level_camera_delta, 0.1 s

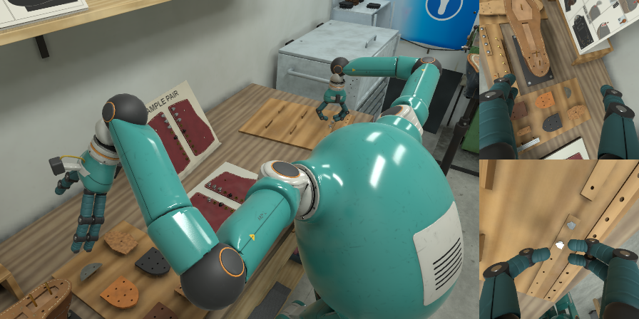R 384 743 1316, 0 100 0, 100 0 6, 24, tips 0 -21 129, 12 20 131, -12 20 131. L -319 482 489, -54 82 -18, -55 -19 81, 126, tips 0 75 145, 12 -74 147, -12 -74 147. Base. Camera 1611, 0 58 81, 100 0 0

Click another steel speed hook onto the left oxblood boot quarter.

R502509502500500500501t500500500i500500500m500500500 B500500500
